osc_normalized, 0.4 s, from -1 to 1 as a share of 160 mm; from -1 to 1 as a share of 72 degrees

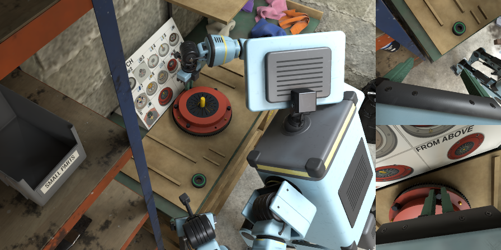R 644 -134 71, 0 0 -100, -8 -100 0, 14. L 289 398 154, 33 -35 -88, -72 -70 0, 110. Base. Camera 89 724 1237, 31 -48 -82, -84 -55 0

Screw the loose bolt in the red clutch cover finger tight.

[-0.014, -0.019, 0.006, 0.000, 0.000, -0.428, 1.00, 0.000, 0.000, 0.000, 0.000, 0.000, 0.000, -1.00, 0.000, 0.000, 0.000]
